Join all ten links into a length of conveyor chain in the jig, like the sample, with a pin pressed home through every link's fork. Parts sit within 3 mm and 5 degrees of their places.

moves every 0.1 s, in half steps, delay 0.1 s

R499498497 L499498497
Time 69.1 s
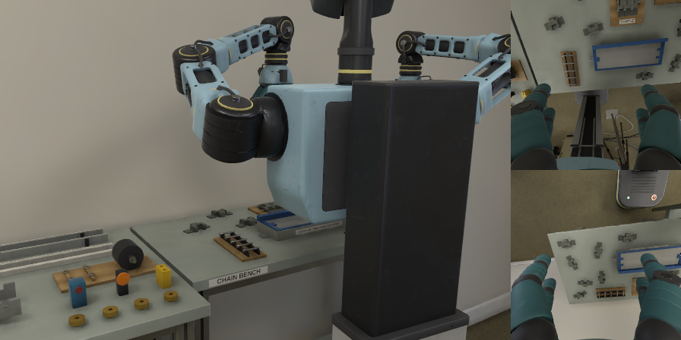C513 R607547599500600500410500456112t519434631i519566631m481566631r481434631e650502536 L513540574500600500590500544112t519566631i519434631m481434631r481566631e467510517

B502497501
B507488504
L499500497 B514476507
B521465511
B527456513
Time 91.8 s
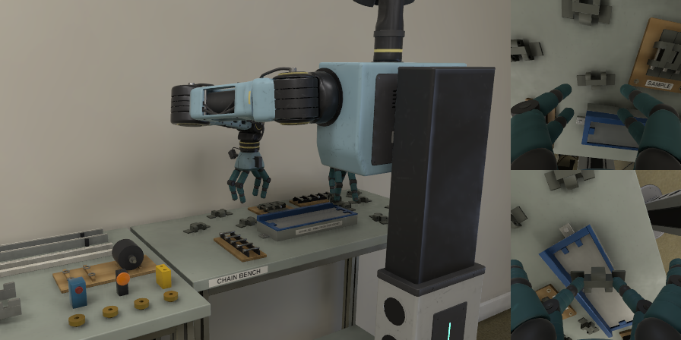C513 R564601603500600500511500401112t519408615i519592615m481530633r481477633e636538625 L495602603500600500575500566062t519539631i519461631m481461631r481539631e463531536

R515514540500454500500
R515516540500454500500
R514518537500456500500
R514520533501458498500
R512522525502470501500
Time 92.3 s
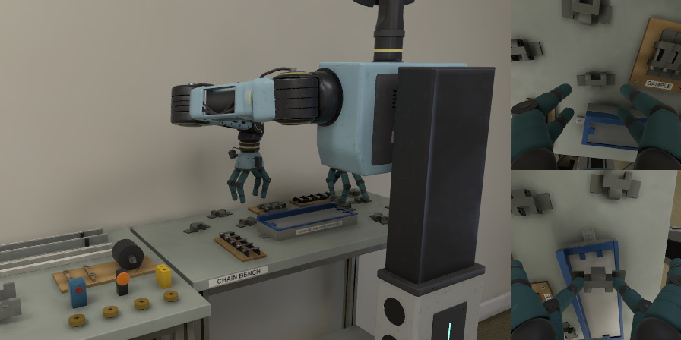C513 R567604612501600499543499410112t519408615i519592615m481530633r481477633e640537624 L495602603499600500575500566062t519539631i519461631m481461631r481539631e463531536

R507522517502484501500
R504518509
R501512503
hold
hold
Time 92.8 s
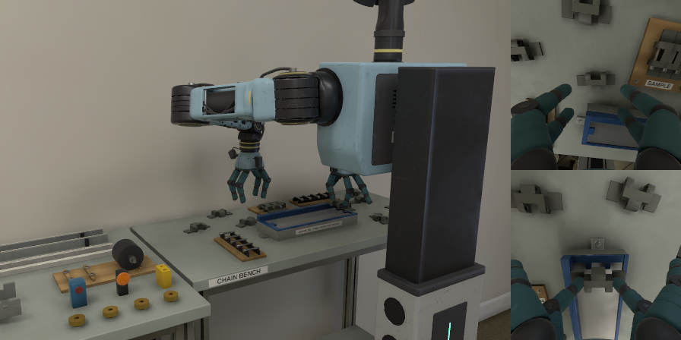C513 R568608615501600500552500415112t519408615i519592615m481530633r481477633e642538623 L495602603499600500575500566062t519539631i519461631m481461631r481539631e463531536

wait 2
R501500498
hold
R500504496
R500506496497498501500
R499510497
R501510498
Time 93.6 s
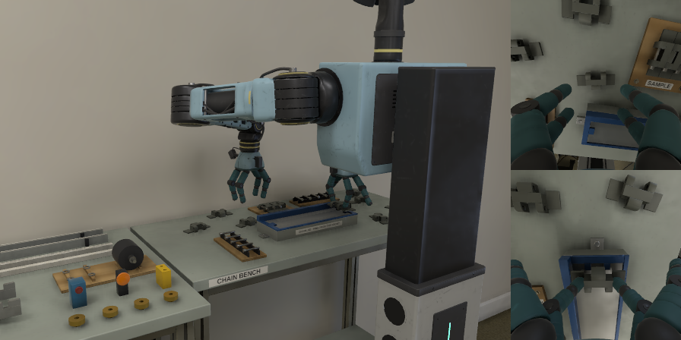C513 R568609615501600500552499415112t519408615i519592615m481530633r481477633e642538623 L495602603499600500575500566062t519539631i519461631m481461631r481539631e463531536

R499510497499500502500
R499508497
R499506497499500502500
R501504498
hold
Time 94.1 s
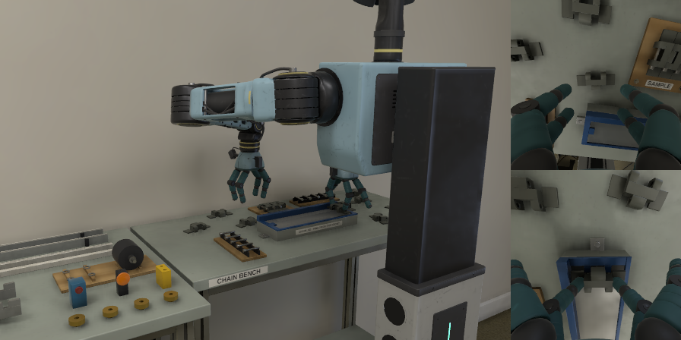C513 R568611615500600498553499415112t519408615i519592615m481530633r481477633e642539623 L495602603499600500575500566062t519539631i519461631m481461631r481539631e463531536

hold
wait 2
R499500497
hold
R499502497
hold
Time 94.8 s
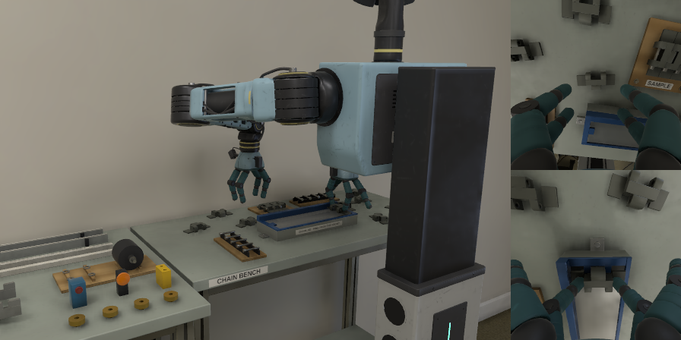C513 R568612615500600498553499415112t519408615i519592615m481530633r481477633e642539623 L495602603499600500575500566062t519539631i519461631m481461631r481539631e463531536

R501504498
R501498498
hold
hold
hold
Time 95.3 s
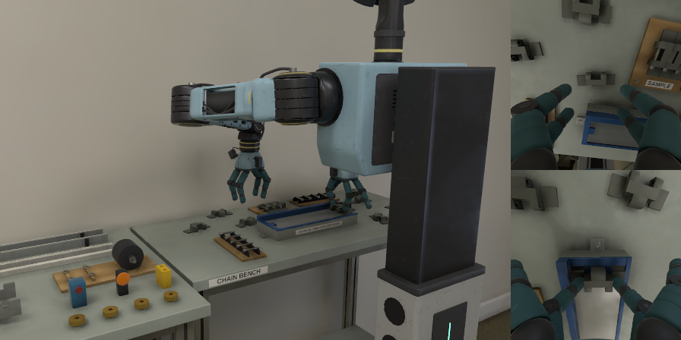C513 R568612615500600498553499415112t519408615i519592615m481530633r481477633e642539623 L495602603499600500575500566062t519539631i519461631m481461631r481539631e463531536

hold
hold
hold
R498500499
hold
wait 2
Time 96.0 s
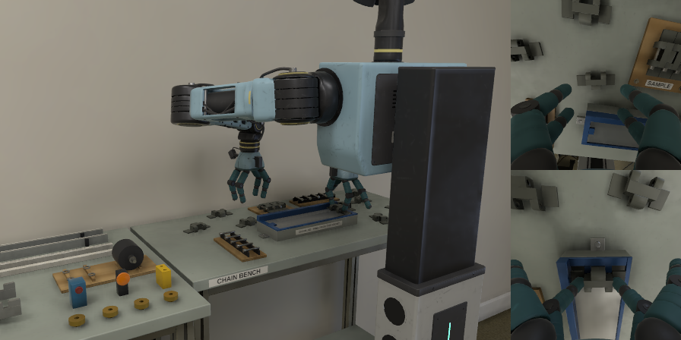C513 R567612615500600498553499415112t519408615i519592615m481530633r481477633e642539623 L495602603499600500575500566062t519539631i519461631m481461631r481539631e463531536

R501500498
R501502498
hold
R499502497
R499502497
hold
R500502500
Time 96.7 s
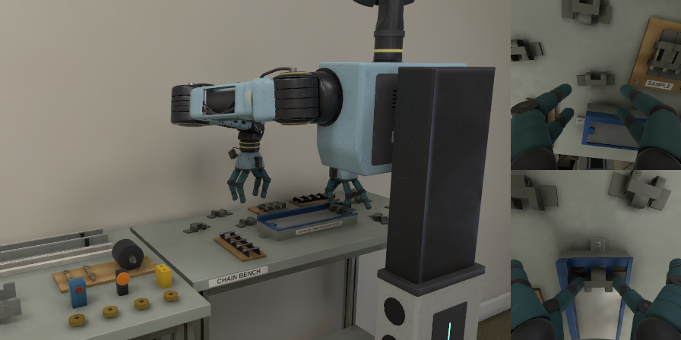C513 R567612615500600498553499415112t519408615i519592615m481530633r481477633e641539623 L495602603499600500575500566062t519539631i519461631m481461631r481539631e463531536

hold
hold
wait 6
Rm500509500r500494500
Rm500514499r500490500
Rm500517499r500486500
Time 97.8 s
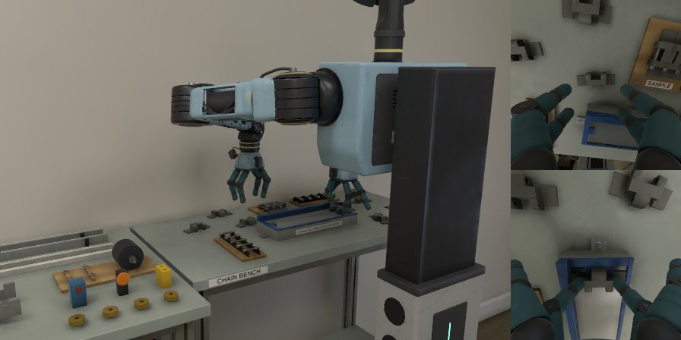C513 R567613615500600498553499415112t519408615i519592615m481531633r481477633e641539623 L495602603499600500575500566062t519539631i519461631m481461631r481539631e463531536

Rm500508500r500485500
Rm500498500r500487500
Rm500493500r500489500
Rm500493500r500492501
Rr500494502
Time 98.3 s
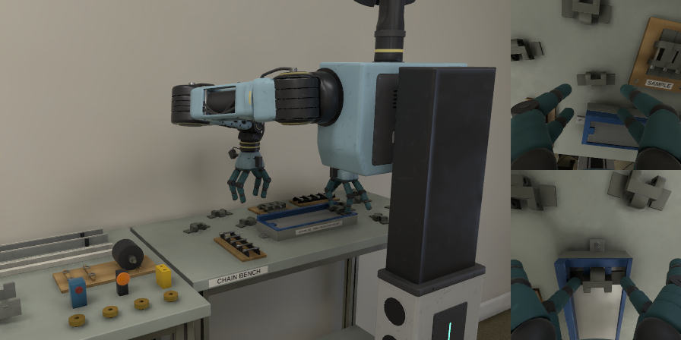C513 R568613614500600498553499415112t519408615i519592615m481541632r481470632e641539623 L495602603499600500575500566062t519539631i519461631m481461631r481539631e463531536

Rr500497502
Rr500500503
Rr500501502
Rr500501501
Rr500501500
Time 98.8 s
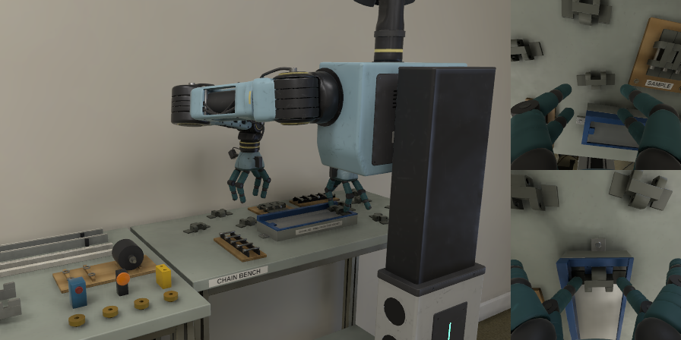C513 R567612615499600499553499415112t519408615i519592615m481537632r481473634e642539623 L495602603499600500575500566062t519539631i519461631m481461631r481539631e463531536

Rr500500498
R502498496r500500497
R503492495r500498497
R502484496
R502480496
R501472498m500500499
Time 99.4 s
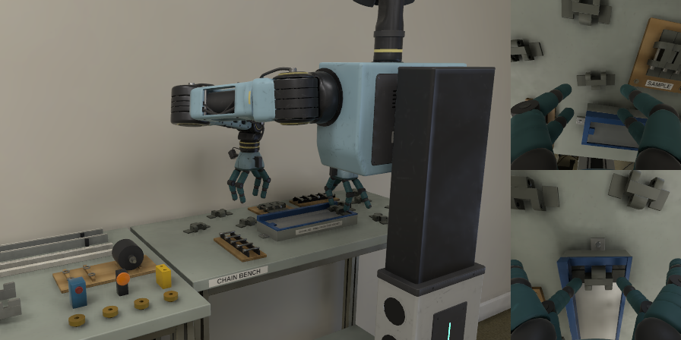C513 R567611615500600498553499415112t519408615i519592615m481537632r481472631e642539623 L495602603499600500575500566062t519539631i519461631m481461631r481539631e463531536

R502462501
R505452512502500496500
R508448527505502491500
R513456543508502486500
R517468557510504482500
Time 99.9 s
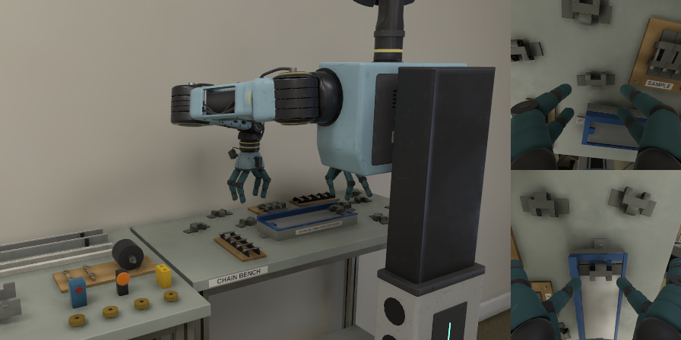C513 R569602618502600500553499415112t519408615i519592615m481537632r481471631e643536623 L495602603499600500575500566062t519539631i519461631m481461631r481539631e463531536

R521484566513504480500
R522498569513504480500
R523508570514504478500
R522514569513504480500
R523520567514504478500
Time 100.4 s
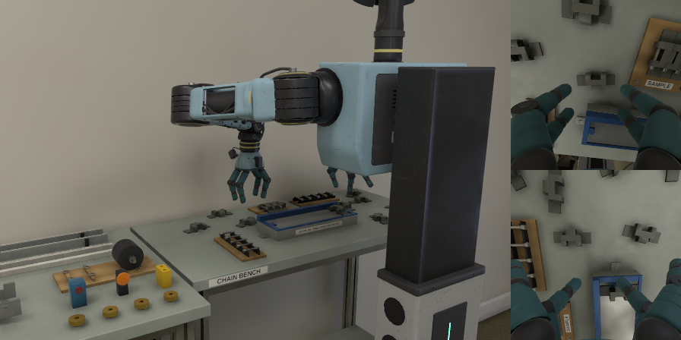C513 R573600633517598508550498413112t519408615i519592615m481537632r481471631e640534625 L495602603499600500575500566062t519539631i519461631m481461631r481539631e463531536

R522526564513502480500
R521534562513502480500
R518540555512502482500
R514542542510502485500
R510540528
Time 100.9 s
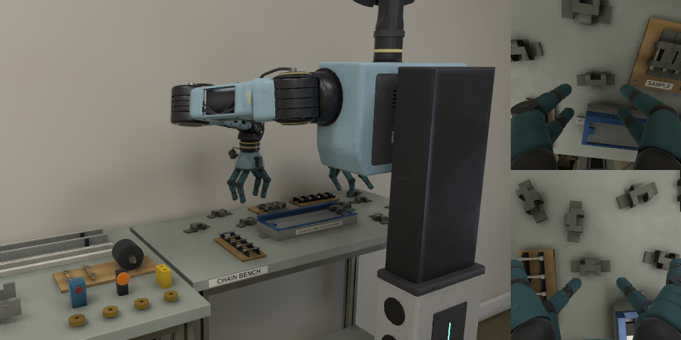C513 R578607646531594515548498412112t519408615i519592615m481537632r481471631e634535626 L495602603499600500575500566062t519539631i519461631m481461631r481539631e463531536

R506532515
R504524505
R502512501
hold
hold
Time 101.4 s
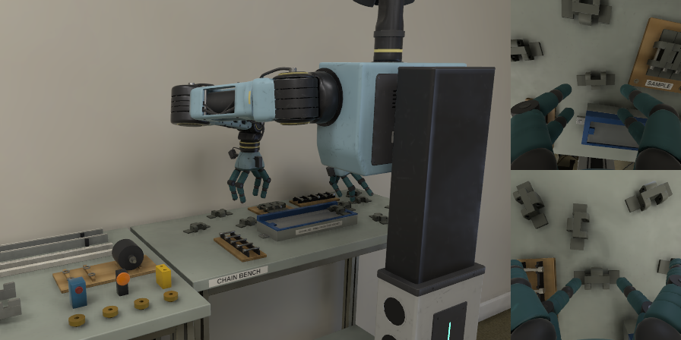C513 R579613650534593517547499412112t519408615i519592615m481537632r481471631e632538626 L495602603499600500575500566062t519539631i519461631m481461631r481539631e463531536

hold
R499502497
R499506497
R498512499e490500501
R498516499502500501500
R498518499
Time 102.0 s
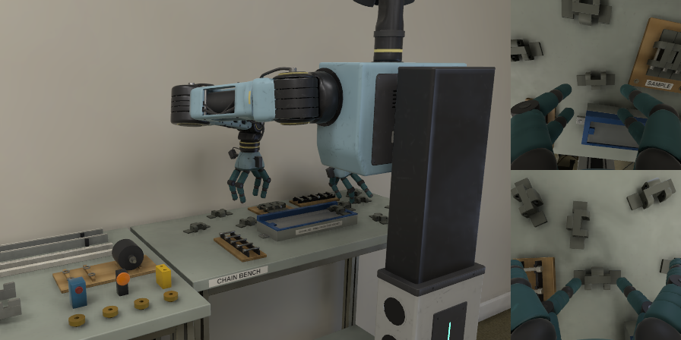C513 R578614650533593517547499412112t519408615i519592615m481537632r481471631e631538626 L495602603499600500575500566062t519539631i519461631m481461631r481539631e463531536

R498518499
R501516498
R501512498
hold
hold
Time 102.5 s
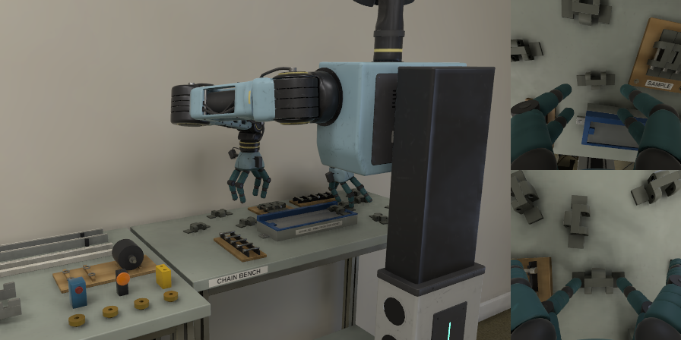C513 R578618650533593518547500412112t519408615i519592615m481537632r481471631e630539626 L495602603499600500575500566062t519539631i519461631m481461631r481539631e463530536

hold
Rm500493499r500507500
Rm500484500r500512500
hold
Rm500486500r500509500
Rm500484498r500513499
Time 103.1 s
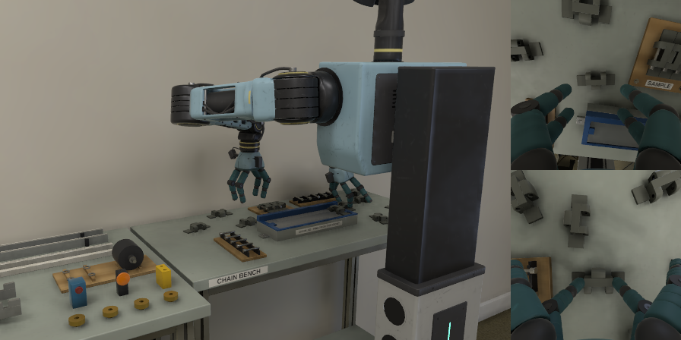C513 R578618650533593518547500412112t519408615i519592615m481530632r481476632e630539626 L495602603499600500575500566062t519539631i519461631m481461631r481539631e463530536

Rr500514498
hold
Rr500514497
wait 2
R501496498
R501488498
R501472498
R500454496
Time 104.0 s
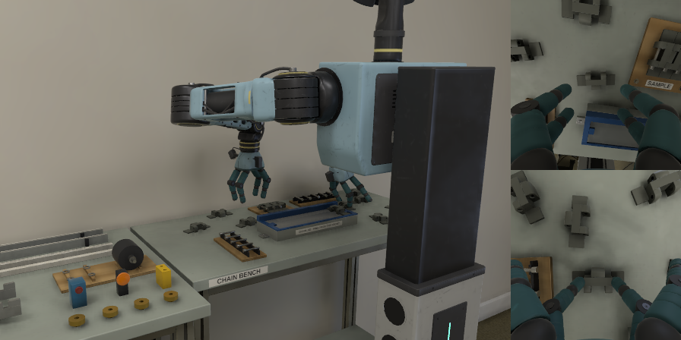C513 R578617650533593518547500412112t519408615i519592615m481529633r481476633e630539626 L495602603500600500575500566062t519539631i519461631m481461631r481539631e463531536

R499436490
R493424483
R484426466500498500500
R478436449
R471452432498496499500
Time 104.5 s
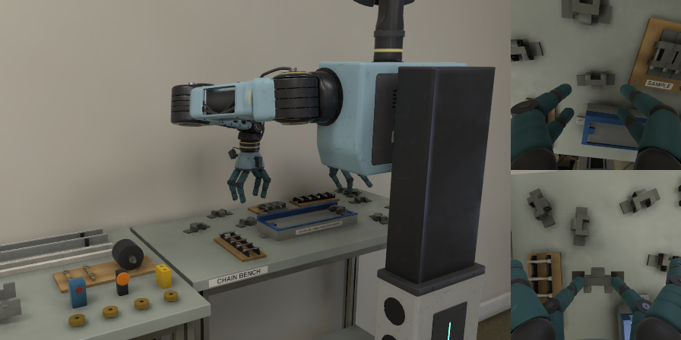C513 R577605648532593518548501412112t519408615i519592615m481529633r481476634e633535626 L495602603499600500575500566062t519539631i519461631m481461631r481539631e463530536

R468468421
R465482417498496499500e463500505
R463494414e456504506
R463502414500496500500
R466508413
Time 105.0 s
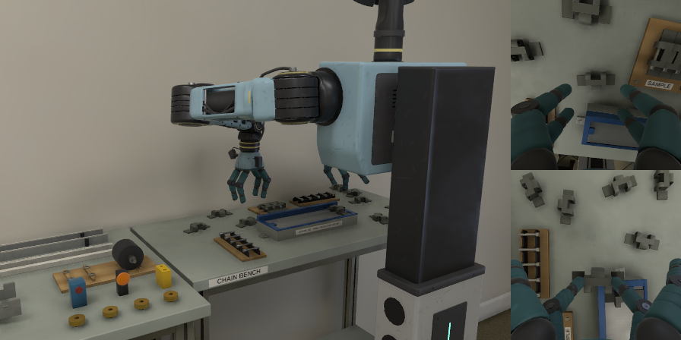C513 R569598630532593519550500414112t519408615i519592615m481529633r481476634e628534627 L495602603499600500575500566062t519539631i519461631m481461631r481539631e463530536

R466516416500496500500
R469522419
R473528433498498499500
R479528447
R486526467
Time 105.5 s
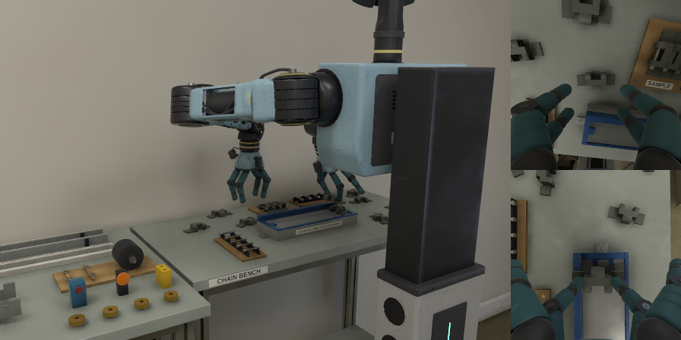C513 R563602615532593520552501415112t519408615i519592615m481529633r481476634e617538627 L495602603499600500575500566062t519539631i519461631m481461631r481539631e462531536

R494520481
R500512491
hold
hold
hold
hold
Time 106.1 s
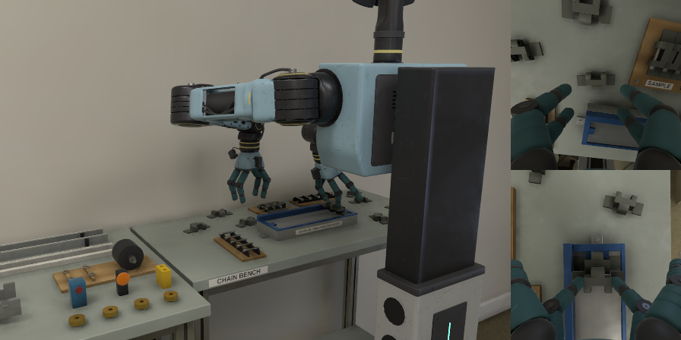C513 R561606610532593519552500415112t519408615i519592615m481529633r481476634e614541626 L495602603500600500575500566062t519539631i519461631m481461631r481539631e462531536

R500500500499498502500
R500500500501496503500
R501500498501496503500
R500500496501496503500
hold
R501502498
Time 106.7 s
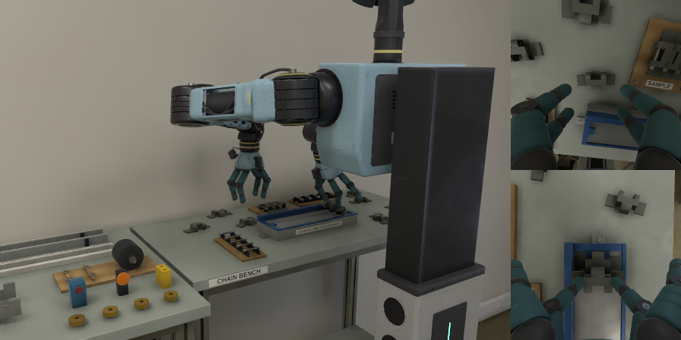C513 R561606610530593520554501416112t519408615i519592615m481529633r481476634e615541626 L495602603500600500575500566062t519539631i519461631m481461631r481539631e462531536

R501502498
R501504498
R501504498
R501504498
hold
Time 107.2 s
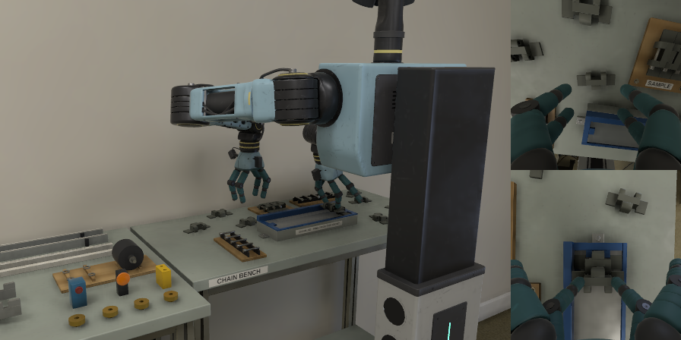C513 R561607610530593520554501416112t519408615i519592615m481529633r481476634e615541626 L495602603500600500575500566062t519539631i519461631m481461631r481539631e462531536

R501502498
R501506498
R501508498
R501510498
R501508498
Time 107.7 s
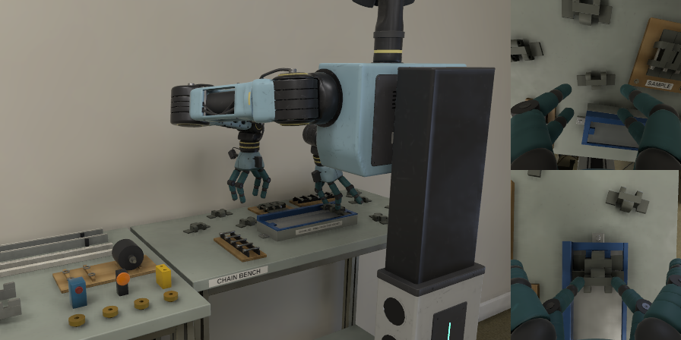C513 R561608610530593520554501416112t519408615i519592615m481529633r481476634e614542626 L495602603500600500575500566062t519539631i519461631m481461631r481539631e462531536

R501508498
hold
R501504498
hold
R501502498
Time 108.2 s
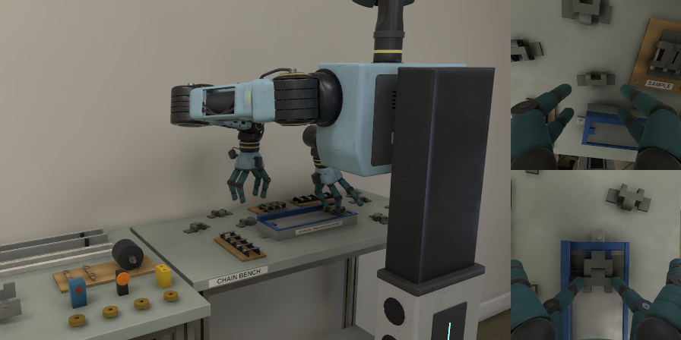C513 R561610610530593520554501416112t519408615i519592615m481529633r481476634e614542626 L495602603500600500575500566062t519539631i519461631m481461631r481539631e462531536

R501502498
R501504498
R501504498
hold
R501504498
R501500498
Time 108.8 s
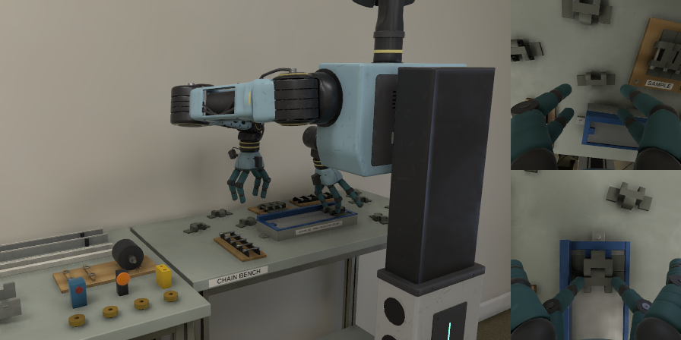C513 R561610610530593520554501416112t519408615i519592615m481529633r481476634e614543625 L495602603499600500575500566062t519539631i519461631m481461631r481539631e462531536

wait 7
R503498499
hold
hold
R503500499
hold
hold
hold
hold
Rm500506500r500498500
Rm500510500r500496500
Rm500514499r500495500
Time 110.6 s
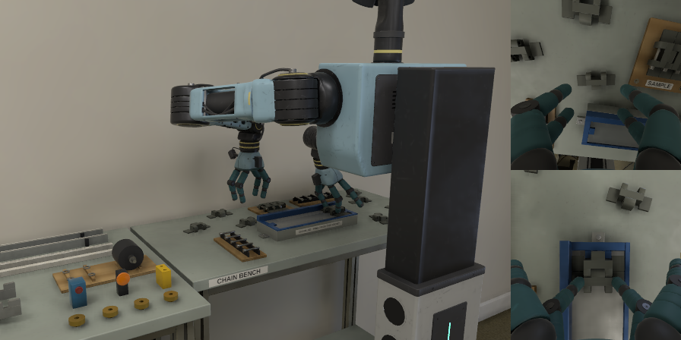C513 R561610610530593520554501416112t519408615i519592615m481531633r481475634e615543626 L495602603500600500575500566062t519539631i519461631m481461631r481539631e462531536

Rm500508500
Rm500500499r500500499
Rm500495499r500501498
Rm500494499
Rm500496499
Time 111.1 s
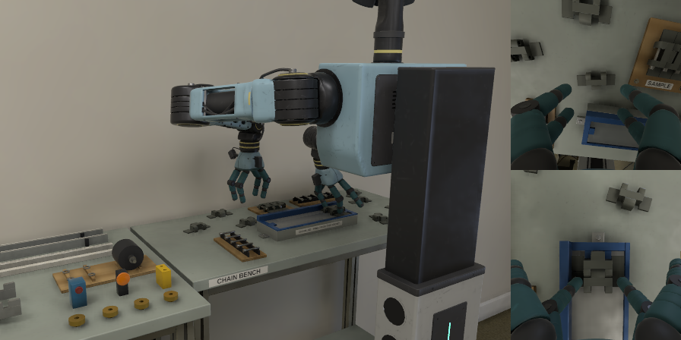C513 R561610610530593520554501416112t519408615i519592615m481537632r481473632e615543626 L495602603500600500575500566062t519539631i519461631m481461631r481539631e462531536

Rr500500499
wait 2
R501492498
R501486498
R501480498
R501478498
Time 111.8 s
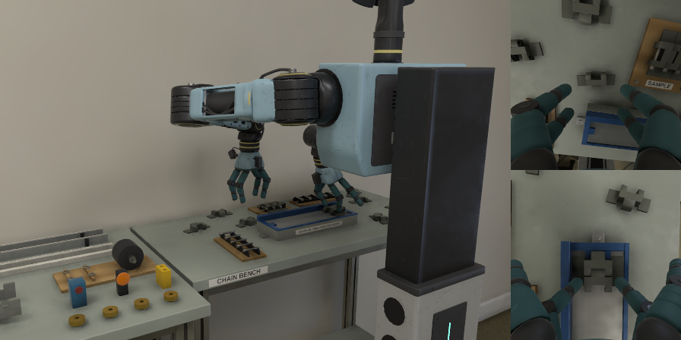C513 R561609611530593520554501416112t519408615i519592615m481534631r481473631e615542626 L495602603500600500575500566062t519539631i519461631m481461631r481539631e462531536

R504468502
R504458509
R512452527499506502500
R522454546498512504500
R532466567497524505500
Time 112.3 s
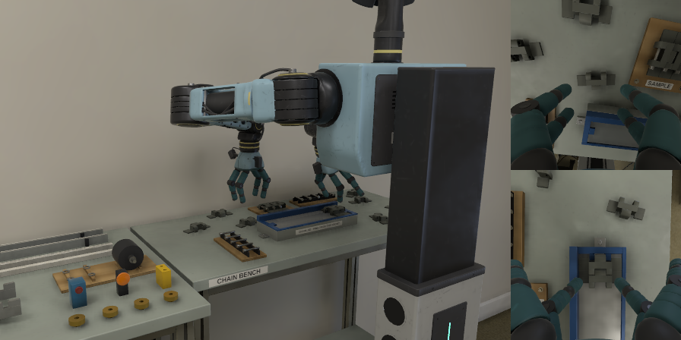C513 R562601613529594520553501415112t519408615i519592615m481534631r481473631e617539627 L495602603500600500575500566062t519539631i519461631m481461631r481539631e462531536

R538478580495536509500
R540490586494542511500
R539496587496544511500
R540502586498544512500
R540504586498544512500
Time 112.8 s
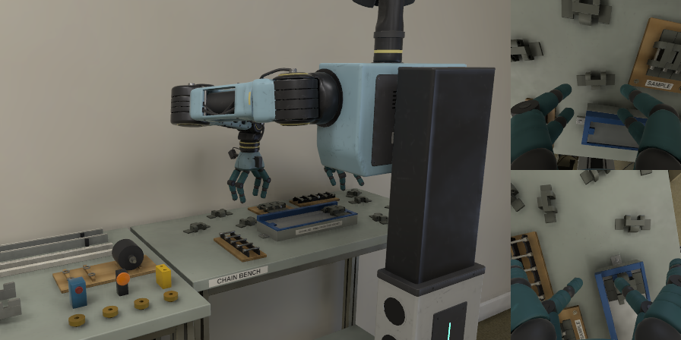C513 R570598630527596508529500404112t519408615i519592615m481534631r481473631e630535627 L495602603500600500575500566062t519539631i519461631m481461631r481539631e462531536

R543508585500546513500
R543508585500544513500
R543512585502544513500
R541512584502544513500
R542514582502544513500
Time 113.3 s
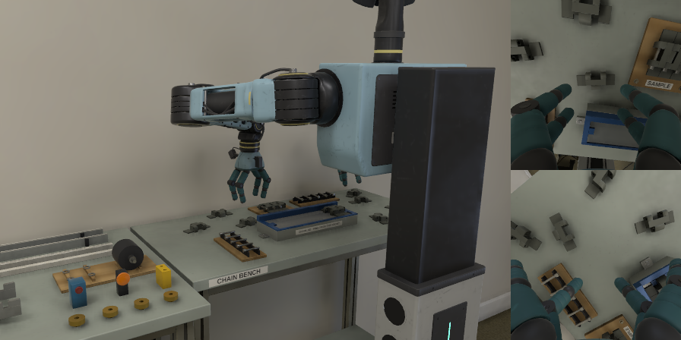C513 R578600649518598499495500400112t519408615i519592615m481534631r481473631e639535625 L495602603499600500575500566062t519539631i519461631m481461631r481539631e462531536

R540514581504544514500e514496496
R540516581504544514500
R538518580507546513500
R538520580507546513500
R537524577508544511500
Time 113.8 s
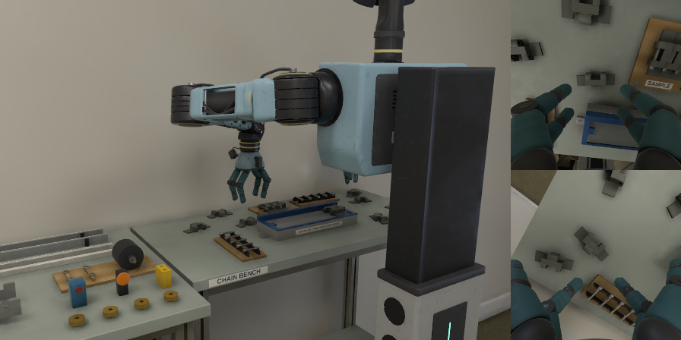C513 R587604667508600496462499407112t519408615i519592615m481534631r481473631e643535624 L495602603499600500575500566062t519539631i519461631m481461631r481539631e462531536

R537526575508542511500
R534530571509536509500
R529534559508526507500
R522534546
R512530527
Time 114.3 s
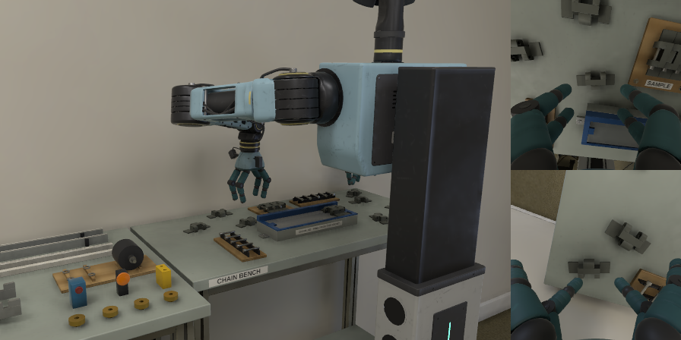C513 R594610682500600498440499420112t519408615i519592615m481534631r481473631e640538624 L495602603499600500575500566062t519539631i519461631m481461631r481539631e462531536

R507522513
hold
hold
R499500497
hold
hold
